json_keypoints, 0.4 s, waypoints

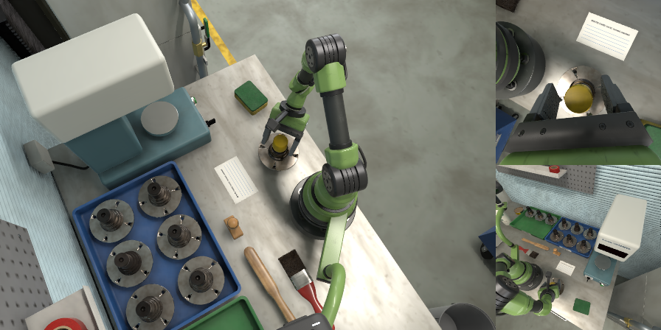R 157 -121 92, 10 59 -80, 99 -17 0, 70. Camera 130 308 1032, 9 -34 -93, -96 -27 0
{"arm": {"points": [144.9, -191.9, 188.1, 113.2, -112.9, 92.3, 201.5, -128.3, 92.3]}}

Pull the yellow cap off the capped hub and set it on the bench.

{"arm": {"points": [144.5, -191.6, 188.5, 131.1, -115.8, 92.8, 182.8, -124.9, 92.8]}}
